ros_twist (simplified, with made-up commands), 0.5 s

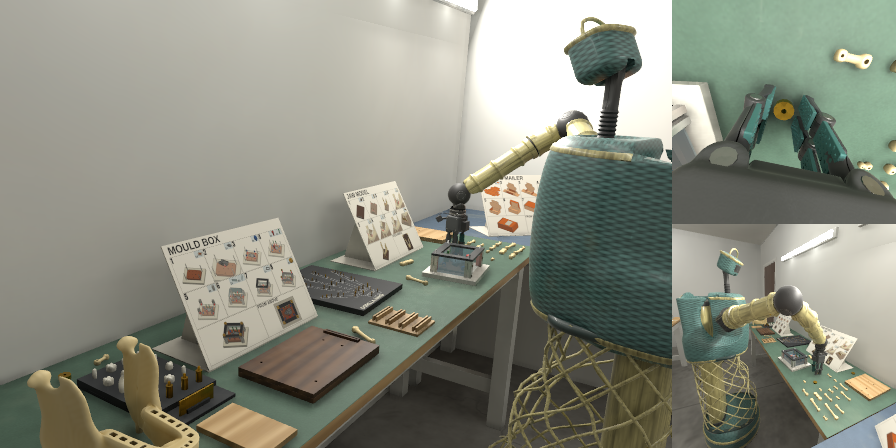R 670 -412 883, 0 0 -100, 0 -100 0, 34. Base. Camera -396 1608 1487, 62 -75 -22, -76 -65 4

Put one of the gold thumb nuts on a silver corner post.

twist: {linear: {x: 0.000, y: 0.002, z: -0.007}, angular: {x: 0.00, y: 0.00, z: 0.00}}
gripper: {position: 0.034}
cmd_vel: {linear: {x: 0.000, y: 0.000}, angular: {z: 0.000}}
